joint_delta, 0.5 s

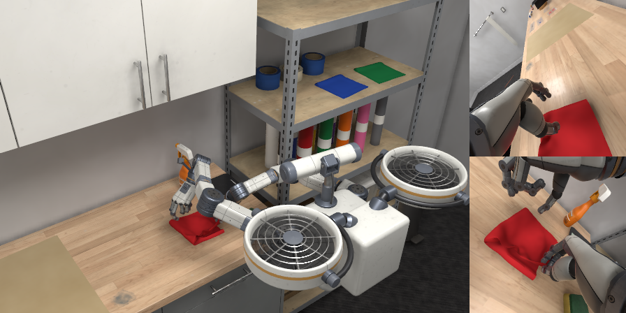R joints 96 -19 -88 75 58 -91 89, 412 205 966, 1 0 -100, 100 8 1, 0, tips 13 40 125, 23 55 125, 4 52 125, -10 43 56, -22 42 51. L joints 116 39 -117 74 84 -111 128, 489 334 1014, 0 0 -100, 22 -97 0, 56, tips 15 -11 124, 24 -82 126, 7 -82 125, -10 -40 66, -21 -39 60. Torso joints 526. Camera -921 1076 2326, 68 -48 -55, -58 -81 0

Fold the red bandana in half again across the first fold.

R482499466533490508545500t504525489i498489495m501489494r500500500l501500500 L498501500502500502502501t500500500i500500500r500500500l500500500 T502
